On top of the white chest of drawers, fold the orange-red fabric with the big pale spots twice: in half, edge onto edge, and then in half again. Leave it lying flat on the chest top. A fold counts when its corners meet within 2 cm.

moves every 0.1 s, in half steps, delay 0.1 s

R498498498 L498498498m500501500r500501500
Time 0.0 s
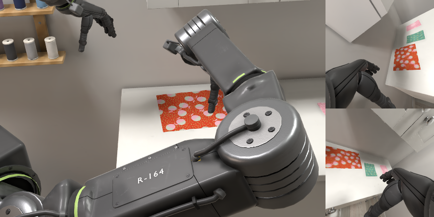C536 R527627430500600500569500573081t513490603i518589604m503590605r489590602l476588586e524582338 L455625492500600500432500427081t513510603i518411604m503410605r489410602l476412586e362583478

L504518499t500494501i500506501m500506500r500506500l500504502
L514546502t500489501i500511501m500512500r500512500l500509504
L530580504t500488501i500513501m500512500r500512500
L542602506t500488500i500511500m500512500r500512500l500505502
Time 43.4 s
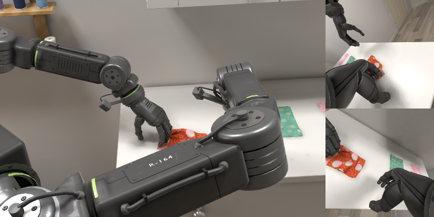C536 R533670446487596474540529587044t512511604i518568605m503568605r489568602l476569592e525603363 L485686469496600502408495538044t512489605i518433606m503432605r489432602l477430592e394623483

R494498499509492497500
R488498500519486495500
R482500499529480492500 L498502498
R478500499534476491500
R476502498536474491500
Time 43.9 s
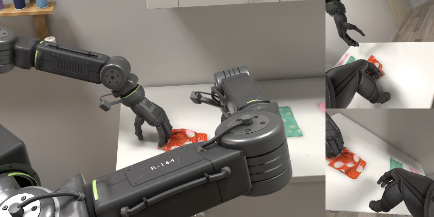C536 R531670446491598482535521591044t512511604i518568605m503568605r489568602l476569592e527603360 L485686469496600502408495538044t512489605i518433606m503432605r489432602l477430592e394623483

R476502500538472491500
R476504500538472491500 Li500498500
R476506500538472491500
R476508500538472491500 Li500498499
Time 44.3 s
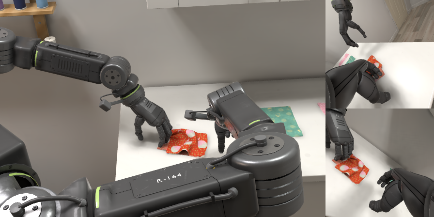C536 R528670447498600502521498598044t512511604i518568605m503568605r489568602l476569592e529606351 L485686469496600502408495538045t512489605i518432606m503432605r489432602l477430592e394623483

R478510501538472491500
R478512501538472491500
R480512499538472491500 Li500501500
R480512501538472491500
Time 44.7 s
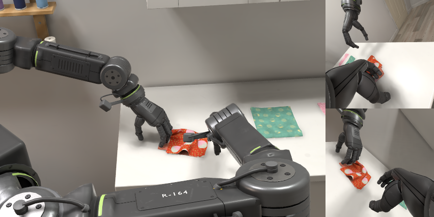C536 R524672448502597524504476597044t512511604i518568605m503568605r489568602l476569592e530611345 L485686469496600502408495538045t512489605i518431605m503432605r489432602l477430592e394623483

R480514501538472491500 Lm500500501
R480516501538472491500
R482516501538472491500
R482516501538474491500
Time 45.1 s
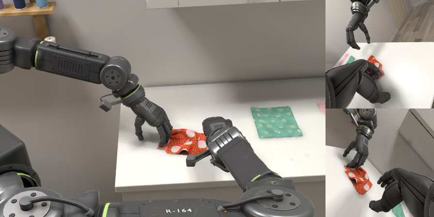C536 R521674449501589545486456589044t512511604i518568605m503568605r489568602l476569592e530619340 L485686469496600502408495538045t512489605i518432605m503432605r489432602l477430592e394623483

R482516501538474491500
R484514500534476491500
R488512500527480494500 Lm500499501
R492508499517488496500
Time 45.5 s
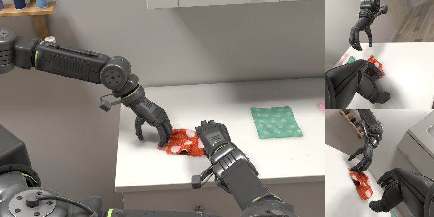C536 R518676450497576565468438572044t512511604i518568605m503568605r489568602l476569592e529627338 L485686469496600502408495538044t512489605i518432605m503433605r489432602l477430592e394623483

hold
hold
hold
hold
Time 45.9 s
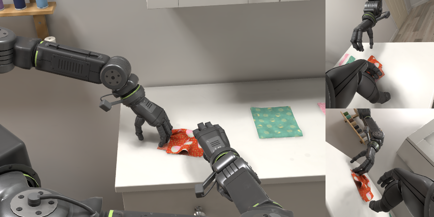C536 R517677450495573568465435567044t512511604i518568605m503568605r489568602l476569592e529628339 L485686469496600502408495538044t512489605i518432605m503433606r489432602l477430592e394623483

hold
R498498502
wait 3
R494498523488504500500 Lm501499500
R489498545476510500500
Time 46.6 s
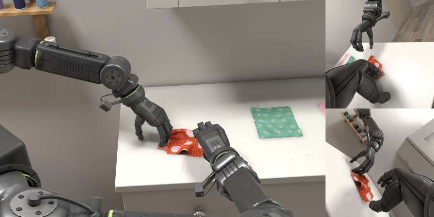C536 R517677451495574567466436568044t512511604i518568605m503568605r489568602l476569592e529628340 L485686468496600502408495538044t512489605i518432605m503433605r489432602l477430592e394623483

R487504561464514501500
R489514557464514499500 Lm500498500
R494520538474510498500
R497522518486506498500
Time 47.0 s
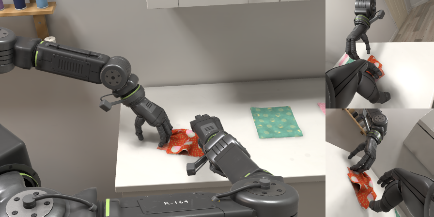C536 R516680461499585552471450582044t512511604i518568605m503568605r489568602l476569592e529622352 L485686469496600502408495538045t512489605i518432605m504432605r489432602l477430592e394623483

R499520504 Lm499499501
R498516500 Li500501501
L499502496500496500500
L501502492500490500500
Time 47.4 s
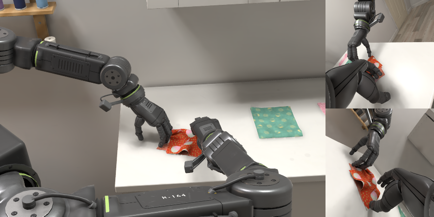C536 R516683461500587550472452583044t512511604i518568605m503568605r489568602l476569592e528623354 L485686468496600502408495538045t512489605i518432605m503432605r489432602l477430592e394623483

L502502488500484502500
L504502484500482502500
Rt501499500 L505502482500482502500i500499500
L504502484500482500500e512486500
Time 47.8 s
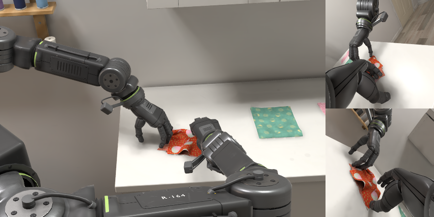C536 R516683461500587550472452583043t512512604i518568605m503568605r489568602l476569592e528623354 L485686467495600501405495530044t512489605i517434606m503432605r489432602l477430592e394623483

L502502488i501498500e510492499
hold
hold
Rt501499501
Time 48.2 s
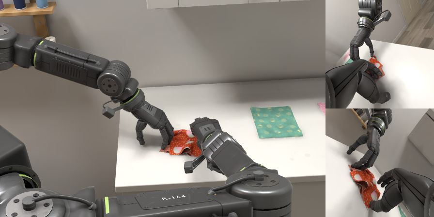C536 R516683461500587550472452583043t512512605i518568605m503568605r489568602l476569592e528624354 L486686465496600501403496524044t512489605i518433606m503432605r489432602l477430592e395621483

hold
L498500498500498502500
Rt501498500 L501500496500494502500
L503502494502490502500i500499499m501499500
L503502492502486500500
L503502492500484500500
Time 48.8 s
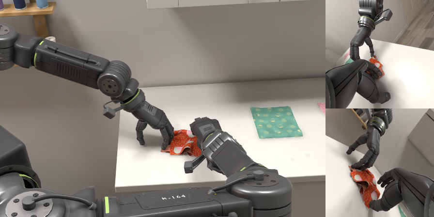C536 R516683461500587550472452583043t512512605i518568605m503568605r489568602l476569592e528623354 L486686465495600501402495521044t512489605i518432605m503432605r489432602l477430592e395621483

L503500492500484500500m500499501
L503500492500486500500i500501501
Rt501497500 L503500494500490500500
hold
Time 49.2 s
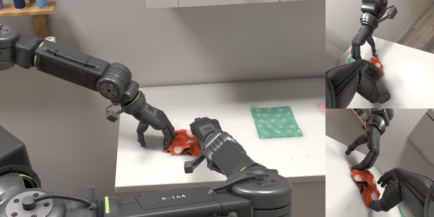C536 R516683461500587550472452583043t512512605i518568605m503568605r489568602l476569592e528623354 L487686464495600501401495512044t512489605i518432605m504433605r489432602l477430592e396621483

hold
Lm499498501
hold
Li499499500
R498500498502502500500
R496494497510504503500 Lm500497500
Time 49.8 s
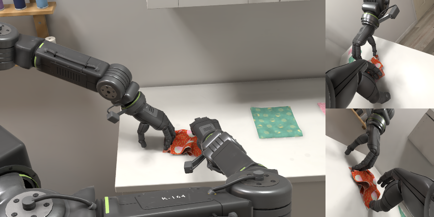C536 R516683461500587550472452583044t512511605i518568605m503568605r489568602l476569592e528624354 L487686463495600500401495510044t512489605i517432606m503433606r489432602l477430592e396621482

R496488497518506505500
R494478499527508506500 Li501500500
R496474499536512505500t500500499
R496472501540514506500t500501500
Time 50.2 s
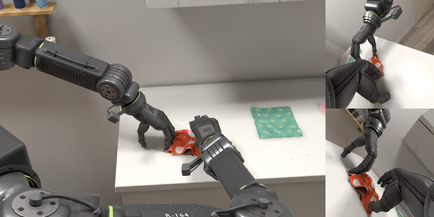C536 R515680462500581559476443579046t513509605i518568605m503568605r489568602l476569592e527632349 L487686464495600500401495510045t512489605i518432605m503432605r489432602l477430592e396621482

R498472502540516506500t499502500
R495472505540516506500 Li500501500
R493476509540516506500 Lm500499500
R488480512542516506500
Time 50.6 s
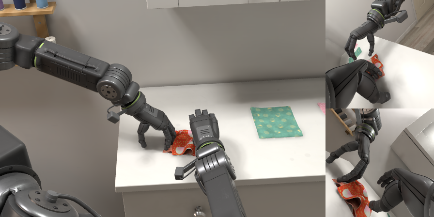C536 R514675463503566575485426566044t513511604i518568605m503568605r489568602l476569592e520652342 L487686463495600500401495510045t512489605i518432605m503431605r489432602l477430592e396621482

R488482514542514506500
R485486516542516506500
R485488518540516504500 Lm501500501
R483492518534514505500
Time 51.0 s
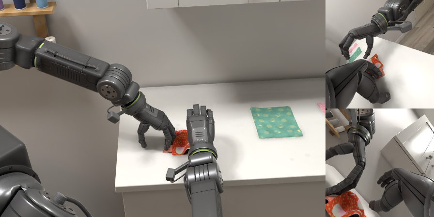C536 R513672466507547588492413548044t512511604i518568605m503568605r489568602l476569592e508667342 L487686463495600500401495510045t512489605i518432605m503431605r489432602l477430592e396621482

R486496514528512504500
R491498509518508503500
hold
Lm500501500
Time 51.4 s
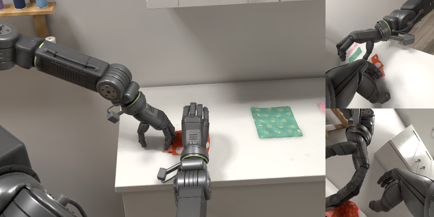C536 R511671469512534593497406535044t512511604i518568605m503568605r489568602l476569592e496676346 L487686464496600500401496510044t512489605i518433605m504432606r489432602l477430592e396621482

R498498500502500500500
hold
Li500499500m499500500
hold
L498498498
L498494498
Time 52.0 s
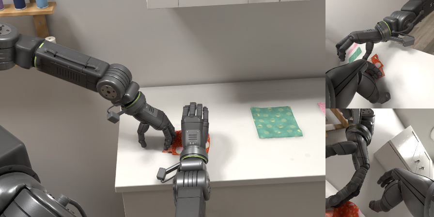C536 R511671469512533594497406534044t512511604i518568605m503568605r489568602l476569592e495677347 L487686464495600500401495510044t512489605i518433605m503432605r489432602l477430592e396621482

L498488500
L498484500
L498482498
L498482498
